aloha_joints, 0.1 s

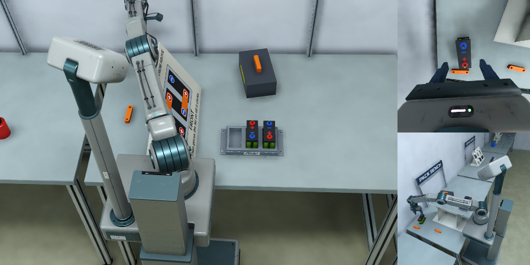R joints -23 67 -13 41 13 73 87, 732 221 142, 0 0 -100, -96 -29 0, 76. Torso joints 614. Base. Camera -894 -258 1660, 61 10 -79, 10 -99 -5
[-0.398, 1.161, -0.236, 0.722, 0.222, 1.279, 1.516, 0.69, 0.614, 0.000, 0.000, 0.000]

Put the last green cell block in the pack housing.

[-0.397, 1.165, -0.235, 0.727, 0.223, 1.267, 1.514, 0.69, 0.614, 0.000, 0.000, 0.000]
